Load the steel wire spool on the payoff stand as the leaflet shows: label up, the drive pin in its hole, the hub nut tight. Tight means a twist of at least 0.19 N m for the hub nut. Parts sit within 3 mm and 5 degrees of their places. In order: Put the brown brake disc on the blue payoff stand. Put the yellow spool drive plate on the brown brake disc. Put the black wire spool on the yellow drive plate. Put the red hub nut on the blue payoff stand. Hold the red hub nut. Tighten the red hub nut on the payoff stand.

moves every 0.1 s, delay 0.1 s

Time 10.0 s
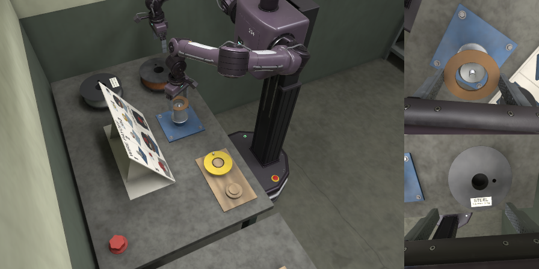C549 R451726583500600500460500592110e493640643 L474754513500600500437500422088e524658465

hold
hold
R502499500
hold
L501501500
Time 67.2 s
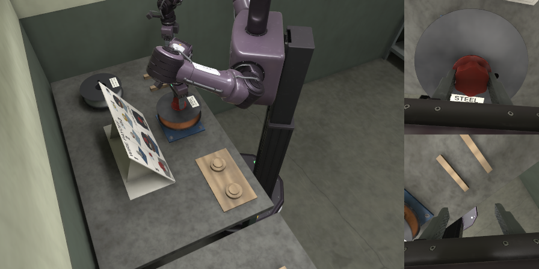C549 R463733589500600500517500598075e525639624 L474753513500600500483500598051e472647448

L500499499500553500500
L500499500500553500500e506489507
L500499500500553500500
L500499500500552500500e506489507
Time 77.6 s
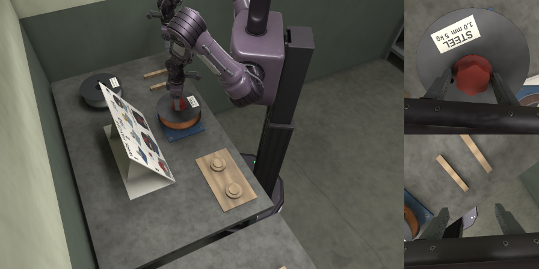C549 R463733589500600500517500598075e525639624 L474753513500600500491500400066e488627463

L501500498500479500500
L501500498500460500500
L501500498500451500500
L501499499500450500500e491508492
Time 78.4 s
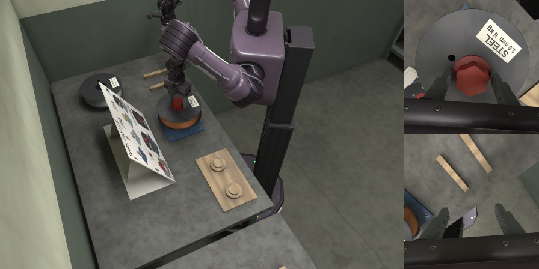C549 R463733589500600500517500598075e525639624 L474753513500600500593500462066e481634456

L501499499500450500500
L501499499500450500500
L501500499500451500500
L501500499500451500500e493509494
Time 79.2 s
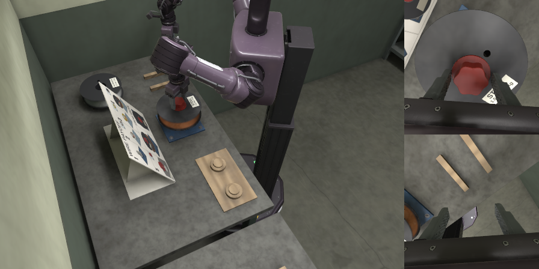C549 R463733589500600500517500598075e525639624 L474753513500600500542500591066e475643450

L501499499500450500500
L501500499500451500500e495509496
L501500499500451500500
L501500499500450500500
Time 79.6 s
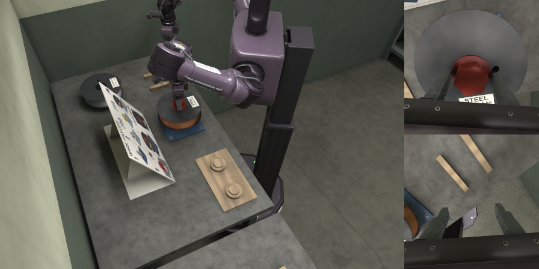C549 R463733589500600500517500598075e525639624 L474753513501600500468500595066e472647448

L501499499500450500500
L501499499500454500500e496508498
L501500499500472500500
L501500499500490500500
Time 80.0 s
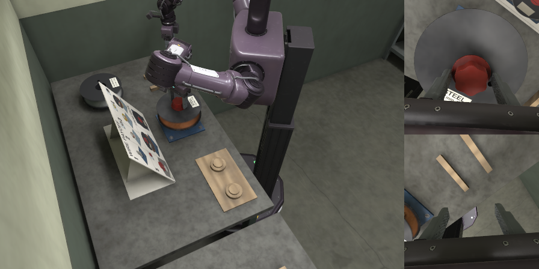C549 R463733589500600500517500598075e525639624 L474753513500600500419500558066e470650446

hold
L501499499500500500460
L501499499500501501460
L501499499500501501460
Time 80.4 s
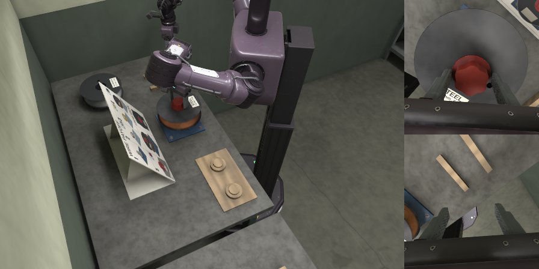C549 R463733589500600500517500598075e525639624 L474753513500600500418500557066e470650446

L501499499500500500500
hold
L501500499500500500460
L501500500500500500490
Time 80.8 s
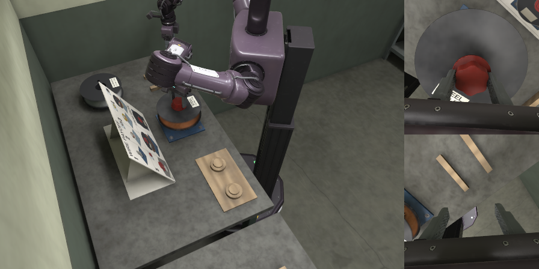C549 R463733589500600500517500598075e525639624 L474753513500600500418500557051e470650446

L501500500500500500490
L501500500500500500490
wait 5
L501500500500522500500
L501500500500545500500e503493503
L501500500500553500500
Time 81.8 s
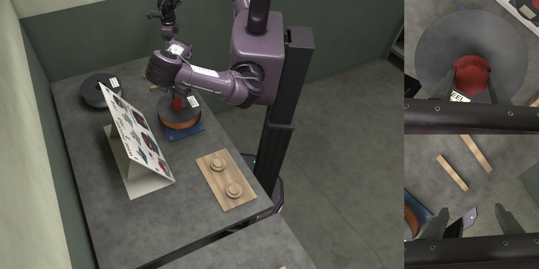C549 R463733589500600500517500598075e525639624 L474753513500600500441500581051e471649447

L501500500500553500500e505489505
L501500500500553500500
L501500500500553500500e506489506
L501500500500553500500
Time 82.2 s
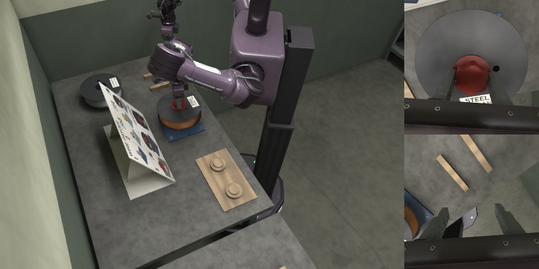C549 R463733589500600500517500598075e525639624 L474753513500600500518500598051e474644449

L501500500500553500500
L501500500500553500500e506489507
L501500500500553500500
L501499500500553500500
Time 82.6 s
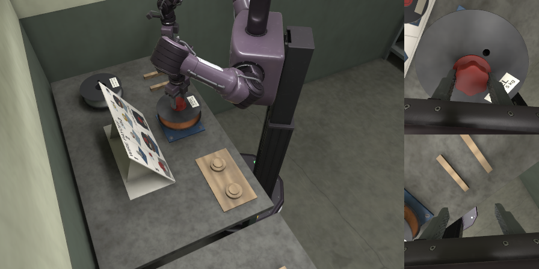C549 R463733589500600500517500598075e525639624 L474753513500600500584500555051e477639452

L501499500500553500500e507489508
L501499500500553500500
L501499500500552500500
L501499500500553500500e509490510
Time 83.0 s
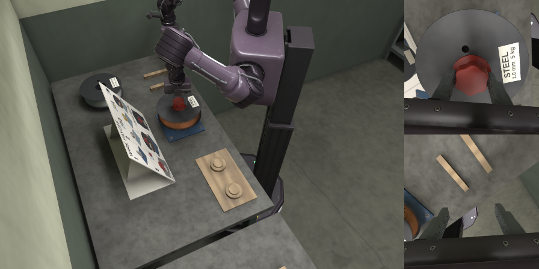C549 R463733589500600500517500598075e525639624 L474753513500600500598500478051e480635455

L501499500500552500500
L501499500500546500500
L501499500500539500500
L501499500500533500500
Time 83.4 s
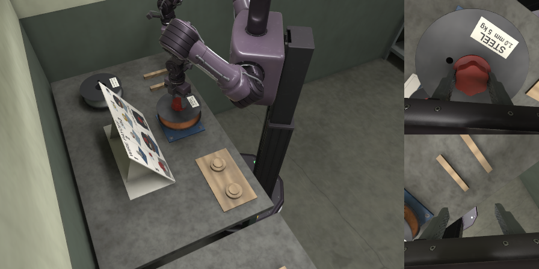C549 R463733589500600500517500598075e525639624 L474753513500600500560500420051e484631458

L501499500500528500500e506494508
L501499500500522500500
L501499500500517500500
L500499499500511500500
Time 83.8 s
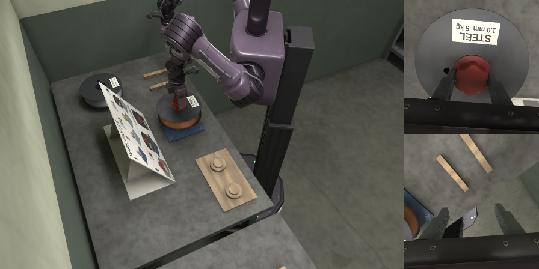C549 R463733589500600500517500598075e525639624 L474753513500600500535500406052e486629460

L500499499
hold
hold
L500499499500503501515
hold
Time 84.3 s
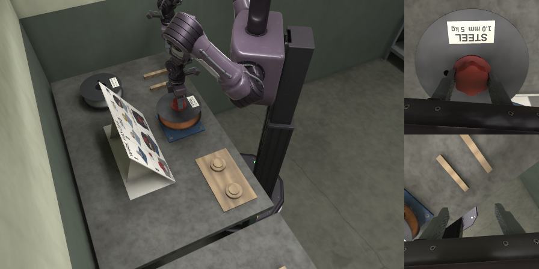C549 R463733589500600500517500598075e525639624 L474753513500600500530500404051e486629460

hold
L500499499500503500500
hold
hold
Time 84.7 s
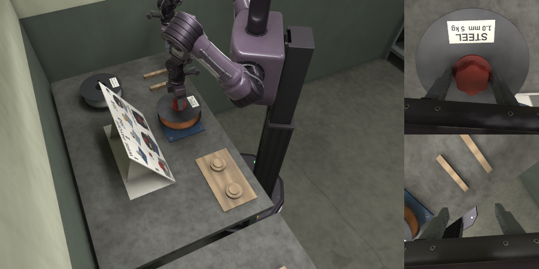C549 R463733589500600500517500598075e525639624 L473753513500600500527500404066e486629460

L502494499500501500540
L502485499500501500540
L502473495500500500530e510492482
L504461490e513492467
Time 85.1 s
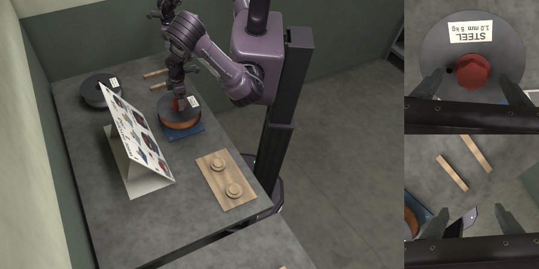C549 R463733589500600500517500598075e525639624 L474747512500600500527500404106e489626456

L507462479e511499455
L511474463e507510445
L514486453e504520439
L514492450e505529438
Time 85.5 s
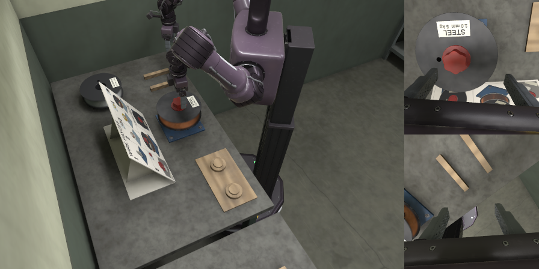C549 R463733589500600500517500598075e525639624 L478734496500600501527501404110e493630432

L513496456e507530447
L511498467e508524463
L507499480e505514480
L504500492
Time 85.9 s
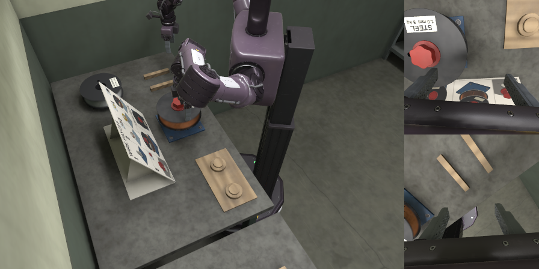C549 R463733588500600500517500598075e525639624 L481733484500600501527501404110e497640413

hold
L501500500
hold
hold
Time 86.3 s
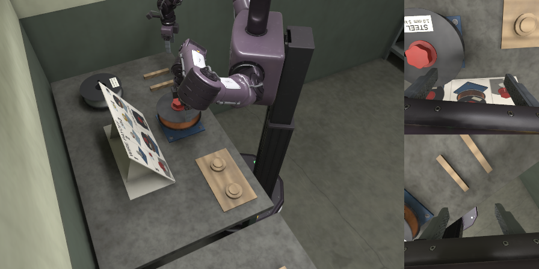C549 R463733589500600500517500598075e525639624 L481733483500600500527500404110e496640413

hold
hold
hold
hold
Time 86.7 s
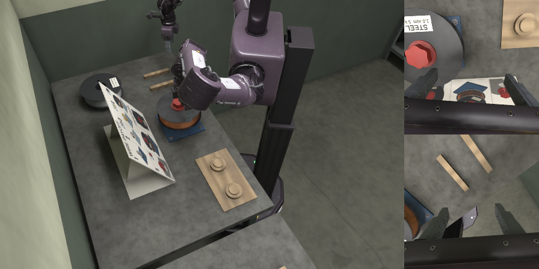C549 R463733589500600500517500598075e525639624 L481733483500600500527500404110e496640413

hold
hold
hold
hold
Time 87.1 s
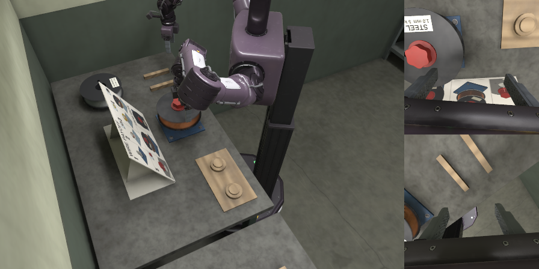C549 R463733589500600500517500598075e525639624 L481733483500600500527500404110e496640413

hold
hold
hold
hold
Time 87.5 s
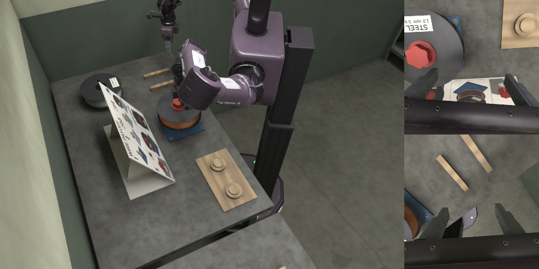C549 R463733589500600500517500598075e525639624 L481733483500600500527500404110e496640413

done
